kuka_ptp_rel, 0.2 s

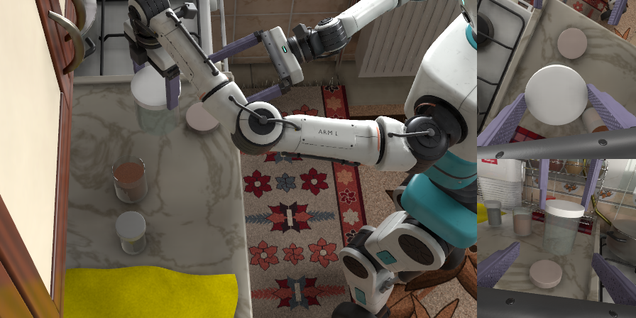R joints 64 0 -81 89 -163 32 -132, 490 293 1030, 46 85 -26, 88 -47 0, 128. L joints 101 44 -82 53 87 -107 -90, 568 422 1082, 0 0 -100, -99 15 0, 105. Torso joints 379. Camera -156 1067 2478, 30 -39 -87, -75 -66 4

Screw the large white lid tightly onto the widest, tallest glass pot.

R: PTP_REL {A1 0.85, A2 -5.52, A3 -0.89, A4 -9.73, A5 0.79, A6 -4.24, A7 -0.72}
L: PTP_REL {A1 -0.11, A2 2.99, A3 1.00, A4 12.73, A5 3.04, A6 -1.20, A7 10.24}
L: GRIP(94.8)
